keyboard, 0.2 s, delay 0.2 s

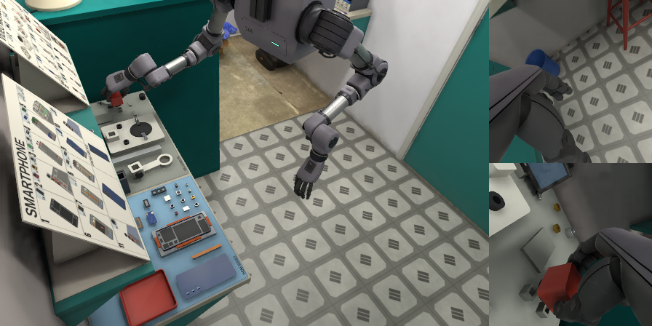R -511 928 1221, -36 88 33, -83 -13 -54, 43, tips 14 18 124, 23 75 125, 5 76 125, -12 42 56, -27 39 52. L 300 1031 866, 31 94 16, 73 -34 60, 96, tips 15 12 123, 26 -105 124, 5 -106 125, -16 -106 122, -40 -102 103. Base. Camera 1857, 4 73 68, 100 -5 0

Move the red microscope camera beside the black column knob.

R> d37 f10 w15 q1 j2 x15
